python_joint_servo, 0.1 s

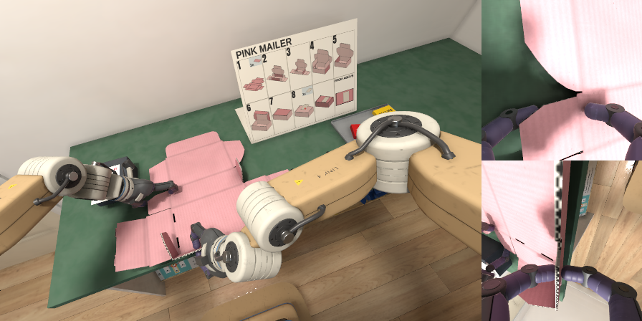R joints 67 8 -99 108 -48 -49 -21, 331 52 79, 37 47 -80, -90 -2 -43, 2, tips 0 -12 131, 0 7 131. L joints 70 10 -90 40 -53 2 -152, 533 128 17, 19 -33 -92, -1 -94 34, 49, tips 0 33 131, 0 -32 131. Torso joints 554. Base. Camera 179 -48 610, 55 -12 -83, -31 -95 -7
right.servo_j([1.169, 0.146, -1.728, 1.881, -0.839, -0.857, -0.373])
right.gripper.move(0.002)
right.move_thumb(0.000, -0.012, 0.131)
right.move_index(0.000, 0.007, 0.131)
left.servo_j([1.228, 0.172, -1.564, 0.697, -0.932, 0.035, -2.648])
left.gripper.move(0.049)
left.move_thumb(0.000, 0.033, 0.131)
left.move_index(0.000, -0.032, 0.131)
torso.move(0.554)
base.move(0.000, 0.000, 0.000)

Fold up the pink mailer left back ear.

right.servo_j([1.286, 0.107, -1.685, 1.935, -1.110, -0.805, -0.260])
right.gripper.move(0.036)
right.move_thumb(0.000, -0.030, 0.130)
right.move_index(0.000, 0.029, 0.130)
left.servo_j([1.228, 0.170, -1.565, 0.693, -0.932, 0.036, -2.649])
left.gripper.move(0.050)
left.move_thumb(0.000, 0.034, 0.132)
left.move_index(0.000, -0.032, 0.132)
